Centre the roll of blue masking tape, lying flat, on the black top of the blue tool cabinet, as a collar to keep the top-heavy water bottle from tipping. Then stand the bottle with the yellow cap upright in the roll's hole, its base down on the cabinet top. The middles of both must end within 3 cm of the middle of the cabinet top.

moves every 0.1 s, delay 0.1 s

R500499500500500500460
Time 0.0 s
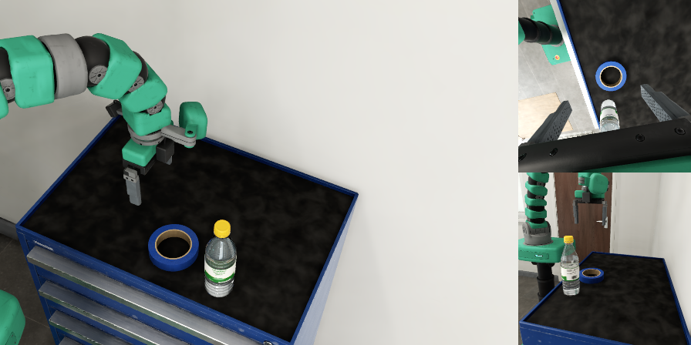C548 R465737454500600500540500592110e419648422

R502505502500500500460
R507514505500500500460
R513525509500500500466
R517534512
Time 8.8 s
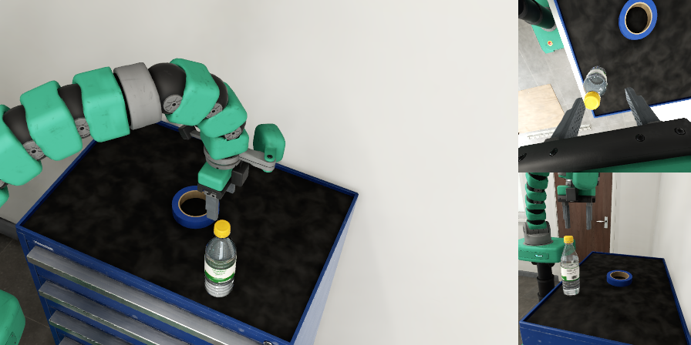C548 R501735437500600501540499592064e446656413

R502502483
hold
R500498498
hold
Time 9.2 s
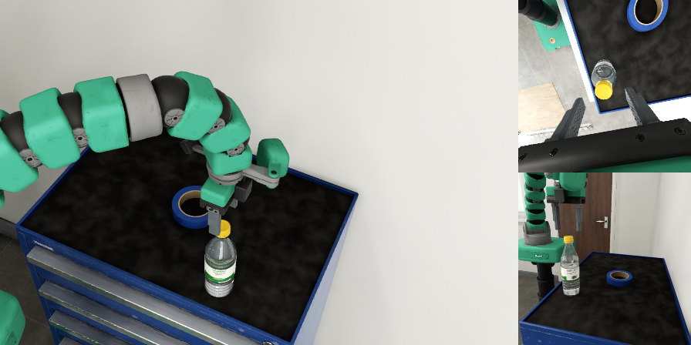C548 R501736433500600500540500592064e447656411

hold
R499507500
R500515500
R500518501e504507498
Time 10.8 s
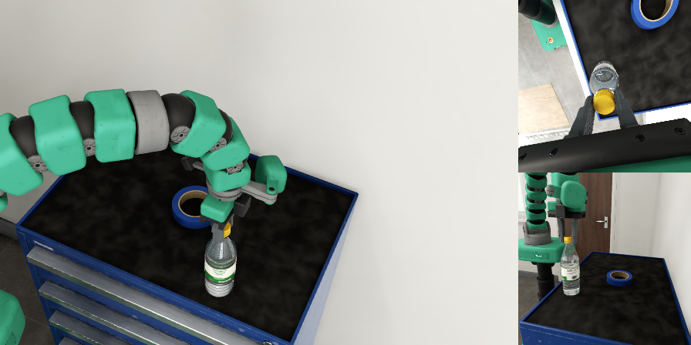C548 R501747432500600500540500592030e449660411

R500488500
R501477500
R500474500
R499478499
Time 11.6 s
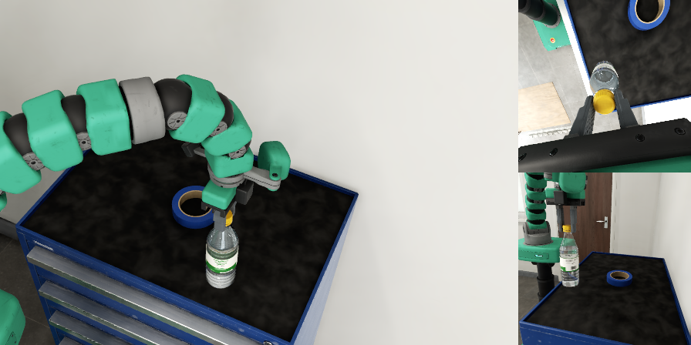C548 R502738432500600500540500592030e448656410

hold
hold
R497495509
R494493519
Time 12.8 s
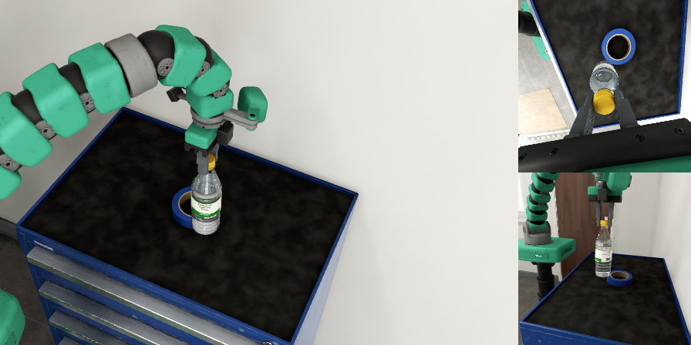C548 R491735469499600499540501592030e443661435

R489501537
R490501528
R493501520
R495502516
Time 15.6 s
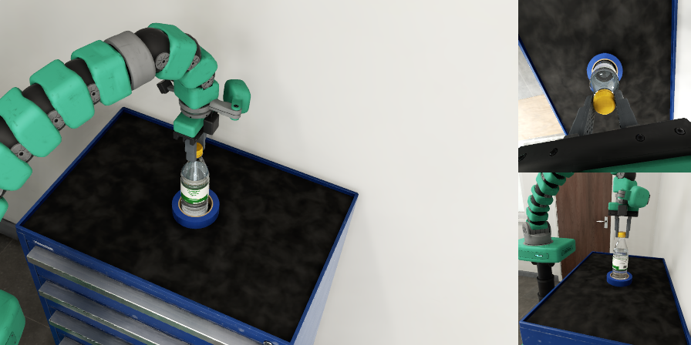C548 R485747484500600500540500592030e441668445

R500500501500500499540
R500500501500500500540
R500499500500500500523
hold
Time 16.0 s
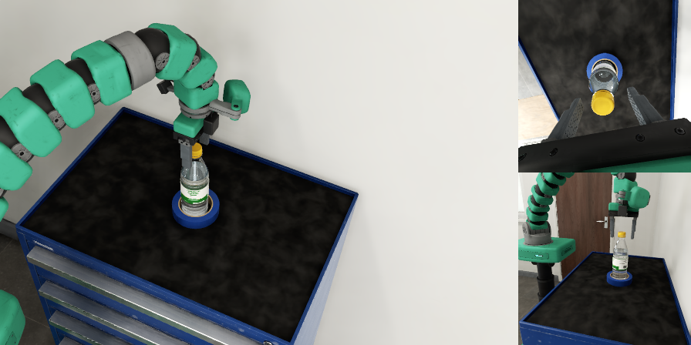C548 R485748484500600500540500592070e441668445

hold
R500496500
R499486499
R496475497
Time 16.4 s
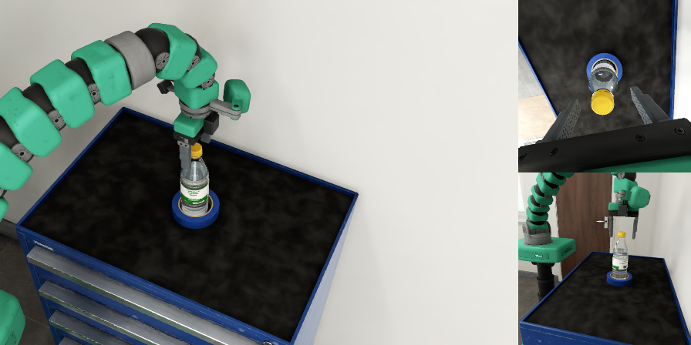C548 R485746484500600500540500592080e441668445

R490466492
R483464486
R478466481
R476472480
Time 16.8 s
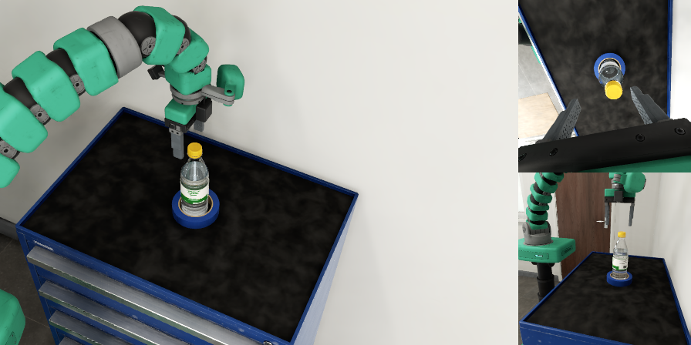C548 R479732478501600500540499592080e434658439

R478481483
R482488485
R490494492
R496496497
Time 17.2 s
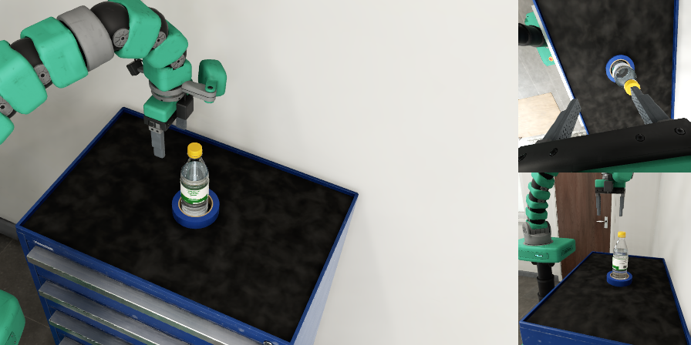C548 R472727473500600500540499592080e427651434

hold
R499499499
R499499499500500500500
hold
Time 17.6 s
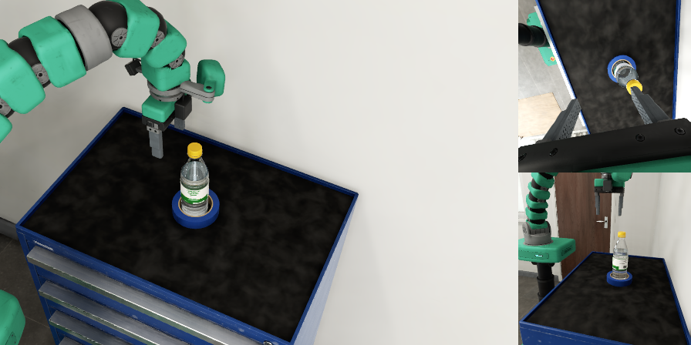C548 R472727472500600500540500592080e426651434

hold
hold
hold
hold
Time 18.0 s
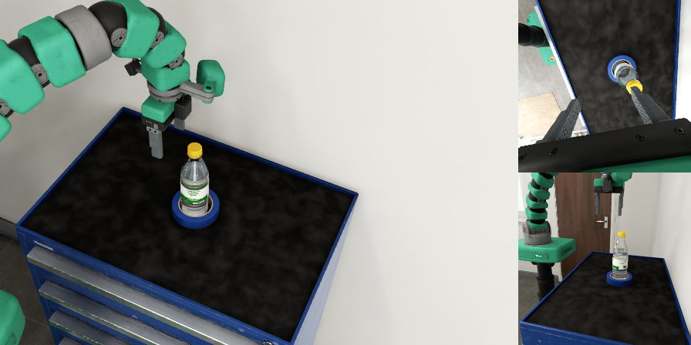C548 R472727472500600500540500592080e426651434

hold
hold
hold
hold
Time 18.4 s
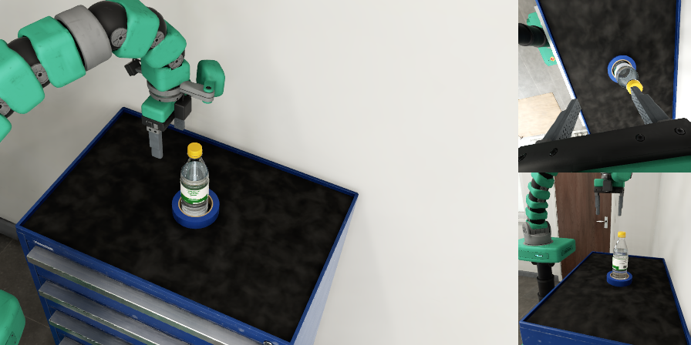C548 R472727472500600500540500592080e426651434

hold
hold
hold
hold
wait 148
done
